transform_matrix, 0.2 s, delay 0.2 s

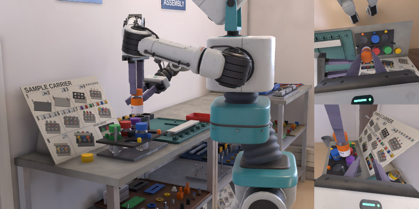R 496 -185 161, 51 70 -50, 80 -60 0, 51. L 444 -85 226, 0 0 -100, 21 98 0, 42. Base. Camera -61 1422 446, 27 -95 -17, -96 -27 -2
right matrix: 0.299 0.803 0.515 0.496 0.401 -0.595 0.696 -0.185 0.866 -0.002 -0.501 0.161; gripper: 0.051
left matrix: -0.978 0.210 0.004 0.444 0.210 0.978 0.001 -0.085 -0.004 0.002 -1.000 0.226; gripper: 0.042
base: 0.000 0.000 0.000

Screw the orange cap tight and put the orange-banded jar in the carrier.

right matrix: 0.396 0.611 0.685 0.526 0.303 -0.791 0.531 -0.226 0.867 -0.003 -0.499 0.134
left matrix: -0.886 -0.464 0.004 0.430 -0.464 0.886 0.003 -0.085 -0.005 0.000 -1.000 0.226; gripper: 0.032
